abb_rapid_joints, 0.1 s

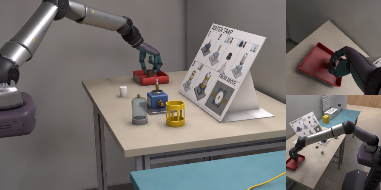R joints -46 57 -19 52 -10 43 45, 666 400 48, 0 0 -100, 100 0 0, 20, tips 15 27 124, 24 61 126, 6 64 125, -10 43 56, -22 42 51. Torso joints 598. Base. Camera 137 -1566 494, 23 94 -26, 97 -25 -3
MoveAbsJ [-46.3,57.2,-19.0,52.4,-9.9,42.6,45.4], vmax, fine, tool0;
g_MoveTo 20.1;
Set_thumb [14.6,27.5,124.4];
Set_index [24.0,61.2,125.7];
Set_middle [6.2,63.9,124.9];
Set_ring [-10.3,43.1,56.1];
Set_little [-22.0,42.1,51.0];
Set_torso [597.7];
Set_base [0.0,0.0,0.0];

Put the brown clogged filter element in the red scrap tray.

MoveAbsJ [-46.2,57.6,-19.0,52.2,-9.9,42.6,45.5], vmax, fine, tool0;
g_MoveTo 4.8;
Set_thumb [17.1,42.4,120.4];
Set_index [22.5,52.2,123.3];
Set_middle [6.0,58.1,123.0];
Set_ring [-10.7,42.7,55.7];
Set_little [-21.6,42.0,51.0];
